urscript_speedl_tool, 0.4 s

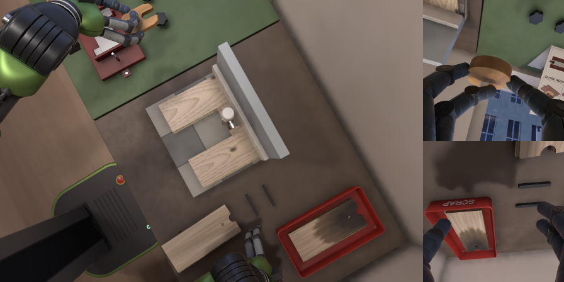R 148 761 -245, 29 94 20, -51 -3 86, 105, tips 0 -62 146, 12 60 147, -12 60 147. L -167 603 290, 57 77 30, -60 14 79, 26, tips 0 24 145, 12 -35 146, -12 -3 139. Base. Camera 1708, 1 100 5, 100 -1 0

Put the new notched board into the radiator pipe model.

speedl(in_tool([0.197, 0.091, -0.014, 0.00, 0.00, -0.03]), a=5) # right
rq_move(39) # right
set_thumb([0.000, -0.003, 0.000]) # right
set_index([0.000, 0.000, 0.000]) # right
set_middle([0.000, 0.003, 0.000]) # right
speedl(in_tool([0.000, 0.001, 0.000, 0.00, 0.00, 0.00]), a=5) # left
rq_move(233) # left
set_thumb([0.000, 0.000, 0.000]) # left
set_index([0.000, 0.000, 0.000]) # left
set_middle([0.000, 0.000, 0.000]) # left
set_base([0.000, 0.000, 0.000])
